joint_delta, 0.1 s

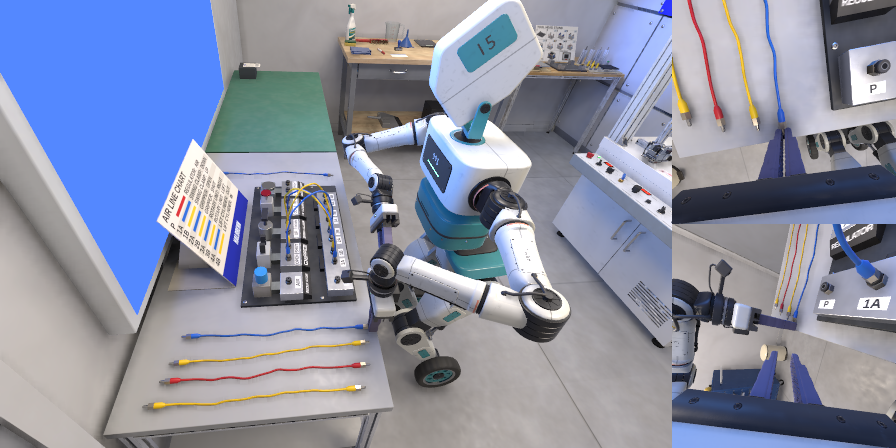R joints 71 12 -86 114 -125 38 105, 324 234 101, 5 87 -49, 7 -49 -87, 24. L joints 92 78 -96 116 -90 86 35, 381 367 15, -1 -1 -100, -5 -100 2, 4. Torso joints 269. Base. Camera 587 862 816, -13 -75 -65, -99 12 6

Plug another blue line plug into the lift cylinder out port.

R491486497486489500501500 L505540517493562509370496 B500500500
